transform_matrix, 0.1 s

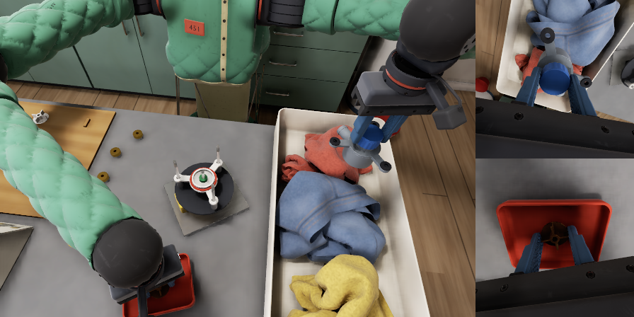R 893 26 859, 0 0 -100, 53 -85 0, 38. L 648 378 1079, -1 0 -100, 17 -99 0, 40. Base. Camera 1002 172 1470, -57 -4 -82, -11 99 3
right matrix: 0.850 0.527 -0.004 0.893 0.527 -0.850 -0.005 0.026 -0.006 0.002 -1.000 0.859; gripper: 0.038
left matrix: 0.985 0.172 -0.005 0.648 0.172 -0.985 0.000 0.378 -0.005 0.000 -1.000 1.079; gripper: 0.040
base: 0.000 0.000 0.000

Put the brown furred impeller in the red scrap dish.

right matrix: 0.850 0.527 -0.005 0.893 0.527 -0.850 -0.006 0.027 -0.007 0.003 -1.000 0.858; gripper: 0.053
left matrix: 0.985 0.172 -0.005 0.648 0.172 -0.985 -0.001 0.378 -0.006 0.000 -1.000 1.079; gripper: 0.030
